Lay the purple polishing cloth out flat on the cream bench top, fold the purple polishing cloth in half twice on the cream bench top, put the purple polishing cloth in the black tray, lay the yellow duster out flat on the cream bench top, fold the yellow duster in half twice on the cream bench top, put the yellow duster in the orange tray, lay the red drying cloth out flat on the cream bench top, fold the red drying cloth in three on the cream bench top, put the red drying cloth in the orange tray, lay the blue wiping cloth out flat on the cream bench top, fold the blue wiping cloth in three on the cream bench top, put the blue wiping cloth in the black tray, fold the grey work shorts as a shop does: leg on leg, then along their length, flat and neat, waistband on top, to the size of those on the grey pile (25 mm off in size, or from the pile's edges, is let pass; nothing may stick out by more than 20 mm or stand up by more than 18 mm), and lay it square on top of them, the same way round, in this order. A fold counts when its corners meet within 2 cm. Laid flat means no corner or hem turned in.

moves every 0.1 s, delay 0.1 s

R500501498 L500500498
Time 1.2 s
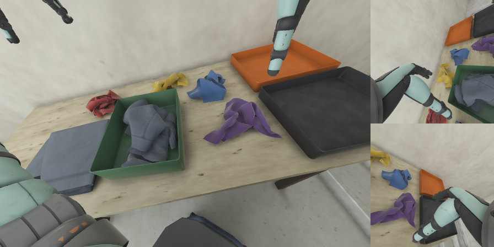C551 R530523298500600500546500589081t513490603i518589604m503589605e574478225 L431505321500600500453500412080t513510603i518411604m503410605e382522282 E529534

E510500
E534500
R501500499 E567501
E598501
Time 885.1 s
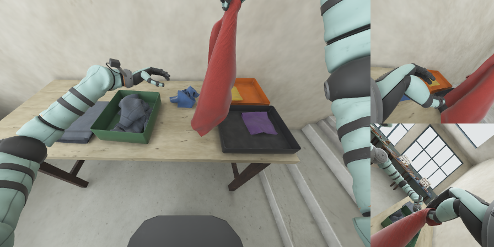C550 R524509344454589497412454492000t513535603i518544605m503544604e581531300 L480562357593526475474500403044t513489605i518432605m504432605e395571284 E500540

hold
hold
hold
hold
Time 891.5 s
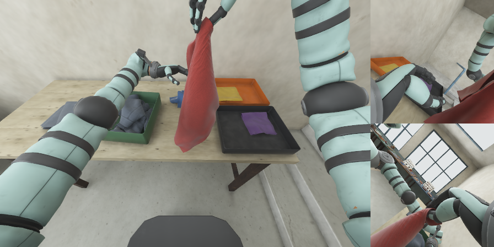C550 R507515327454588493413453487000t513535603i518544605m503544604e580544302 L498561357561517423421500438044t513489605i518432605m504432605e444555304 E500540

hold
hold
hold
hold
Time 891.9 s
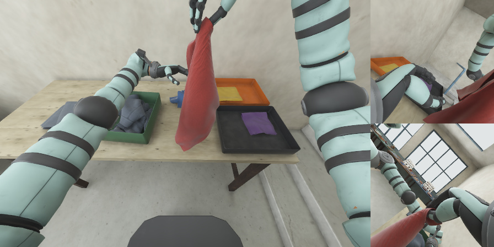C550 R507515327454588493413453487000t513535603i518544605m503544604e580544302 L498561357561517423421500438044t513489605i518432605m504432605e444555304 E500540

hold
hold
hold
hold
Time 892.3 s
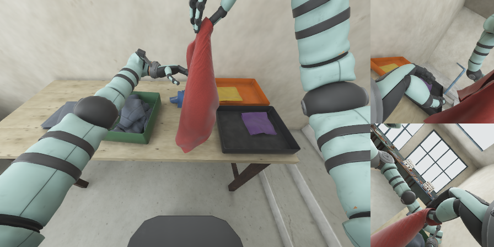C550 R507515327454588493413453487000t513535603i518544605m503544604e580544302 L498561357561517423421500438044t513489605i518432605m504432605e444555304 E500540

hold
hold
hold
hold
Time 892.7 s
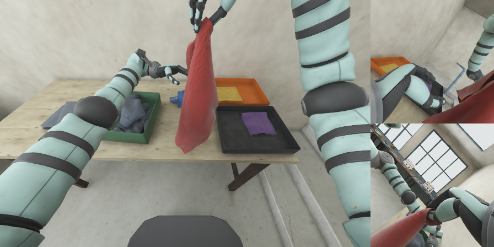C550 R507515327454588493413453487000t513535603i518544605m503544604e580544302 L498561357561517423421500438044t513489605i518432605m504432605e444555304 E500540

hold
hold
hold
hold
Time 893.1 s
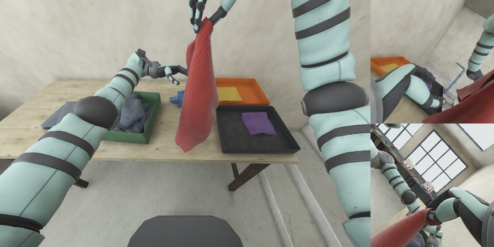C550 R507515327454588493413453487000t513535603i518544605m503544604e580544302 L498561357561517423421500438044t513489605i518432605m504432605e444555304 E500540

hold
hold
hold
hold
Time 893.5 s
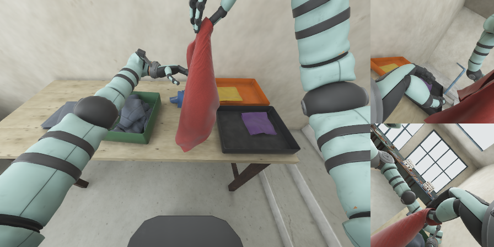C550 R507515327454588493413453487000t513535603i518544605m503544604e580544302 L498561357561517423421500438044t513489605i518432605m504432605e444555304 E500540

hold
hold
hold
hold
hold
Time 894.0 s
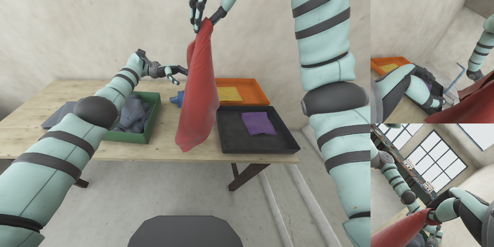C550 R507515327454588493413453487000t513535603i518544605m503544604e580544302 L498561357561517423421500438044t513489605i518432605m504432605e444555304 E500540

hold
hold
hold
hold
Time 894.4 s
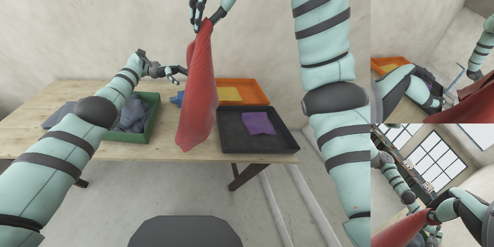C550 R507515327454588493413453487000t513535603i518544605m503544604e580544302 L498561357561517423421500438044t513489605i518432605m504432605e444555304 E500540

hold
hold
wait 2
L502500495t500504500i500496500m500495500
L505499493
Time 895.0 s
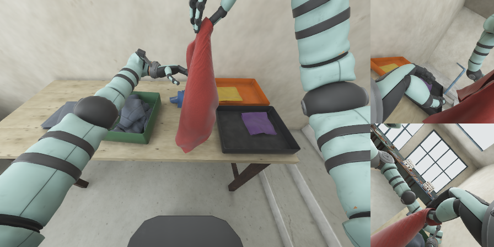C550 R507515327454588493413453487000t513535603i518544605m503544604e580544302 L498561356561517423421500438044t513489605i518432605m504432605e444555304 E500540

L508499491501501500500e498515498
L510498489501502500500t500502500m500499500
L511497488e502514497
L511497489501501501500
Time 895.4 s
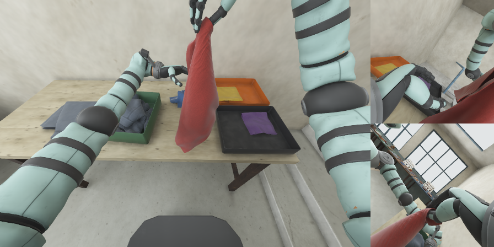C550 R507515326454588493413453487000t513535603i518544605m503544604e580544302 L502560353559518422420500440052t512493605i518429605m504428605e441562303 E500540

L511498490e506510498
L511498489501501500500
L510497489501502500500
L509498490
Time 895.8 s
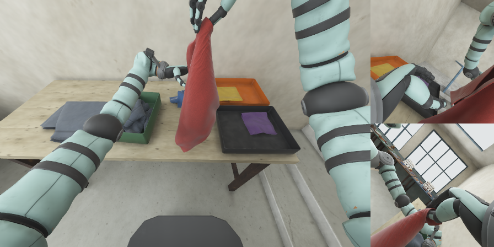C550 R507515327454588493413453487000t513535603i518544605m503544604e579544302 L507559349558520421419500441052t512493605i518429605m504428605e443568301 E500540

L508499491500501500500
L506499493501501500500
L503500496
hold
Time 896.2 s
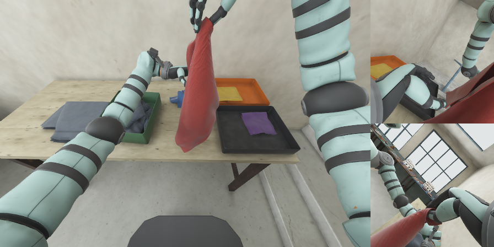C550 R507515327454588493413453487000t513535603i518544605m503544604e580544302 L510558346556521420418501442052t512493605i518429605m504428605e443570301 E500540

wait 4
L499500498
hold
hold
hold
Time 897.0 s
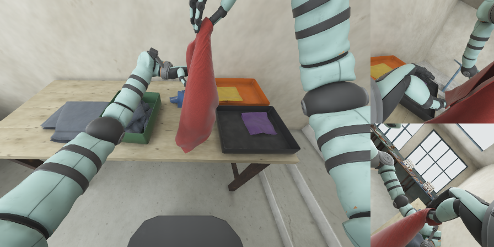C550 R507515327454588493413453487000t513535603i518544605m503544604e580544302 L510558346557521420418501442052t512493605i518429605m504428605e443571300 E500540

L499499501
L498496503
L498494505
L497493506
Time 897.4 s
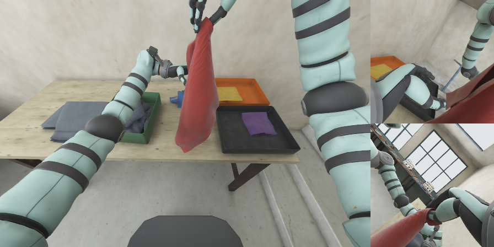C550 R507515327454588493413453487000t513535603i518544605m503544604e580544302 L509557347556521420418501442052t512493605i518429605m504428605e444569301 E500540

L498491505
L499489503
L500489500
L501488499
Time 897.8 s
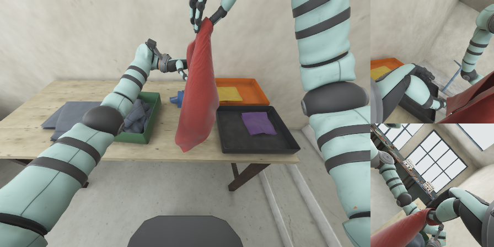C550 R507515327454588493413453487000t513535603i518544605m503544604e579544302 L509552350556521420418501442052t512493605i518429605m504428605e446561303 E500540

L501488499
L500488498
L500490498
L500494498
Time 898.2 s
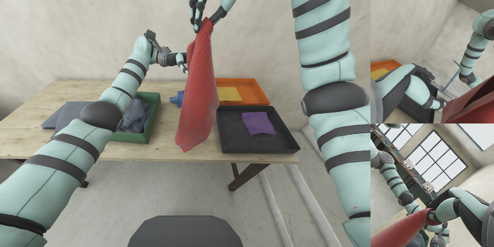C550 R507515327454588493413453487000t513535603i518544605m503544604e579544302 L509547350556521420418501442052t512493605i518429605m504428605e446559303 E500540

L500497498499500500500
hold
hold
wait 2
L500504498
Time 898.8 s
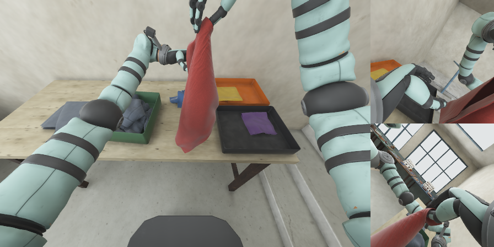C550 R507515327454588493413453487000t513535603i518544605m503544604e580544302 L509546350556521420418500442052t512493605i518429605m504428605e446557303 E500540

L501508498
L502512498
L503515498499499499500
L504515498
